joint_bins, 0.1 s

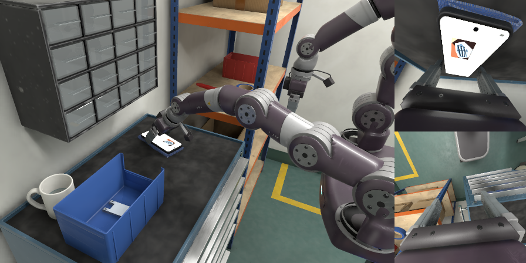R joints 3 -5 1 137 0 47 -2, 292 -201 178, 0 0 -100, 0 100 0, 94. L joints -18 81 -15 49 0 28 0, 733 -33 30, 56 -19 -81, 31 95 -1, 81. Torso joints 778. Camera 257 717 604, 33 -78 -53, -91 -42 6

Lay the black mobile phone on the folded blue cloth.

128 128 128 128 128 128 128 255 128 128 128 128 128 128 127 241 128
